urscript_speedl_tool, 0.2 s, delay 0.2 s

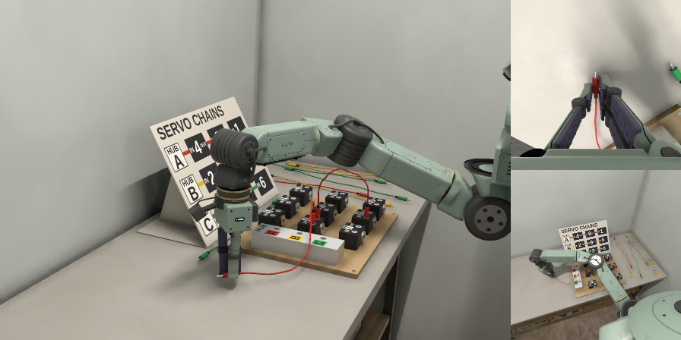R -28 563 1122, 0 100 0, -34 0 94, 10. Base. Camera 604, 1 30 95, 100 -3 0

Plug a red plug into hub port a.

speedl(in_tool([-0.001, 0.024, -0.004, 0.00, 0.00, 0.58]), a=5)
rq_move(239)
set_base([0.000, 0.000, 0.00])
